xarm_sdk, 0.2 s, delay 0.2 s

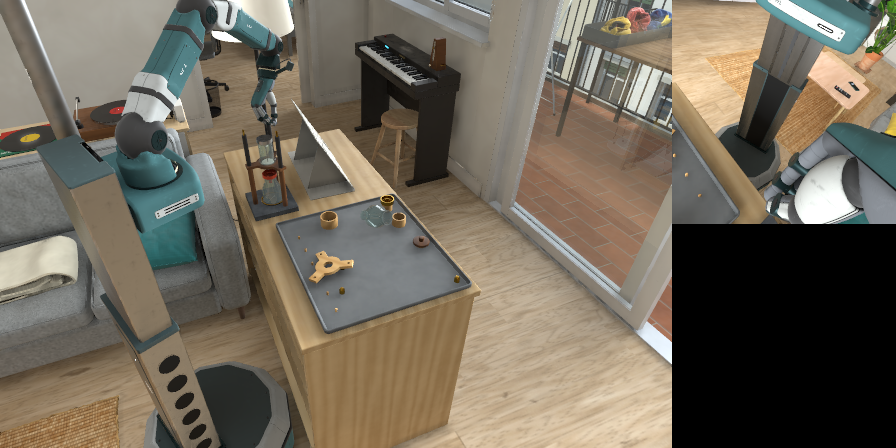R 533 167 414, 22 -25 -94, -97 4 -23, 0, tips 15 44 123, 22 51 125, 5 49 124. Base. Camera -251 -1056 1094, 51 60 -62, 74 -67 -4
arm.set_servo_cartesian([533.2, 166.8, 413.9, -166.1, -13.4, -95.6])
arm.set_gripper_position(0)
arm.move_thumb(14.7, 43.9, 123.2)
arm.move_index(21.7, 50.8, 125.1)
arm.move_middle(4.7, 48.9, 124.4)
base.move(0.0, 0.0, 0.0)

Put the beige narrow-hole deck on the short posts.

arm.set_servo_cartesian([533.0, 172.3, 414.7, -166.7, -13.1, -94.0])
arm.move_thumb(17.0, 59.9, 116.4)
arm.move_index(20.0, 39.7, 119.6)
arm.move_middle(4.9, 44.6, 122.1)
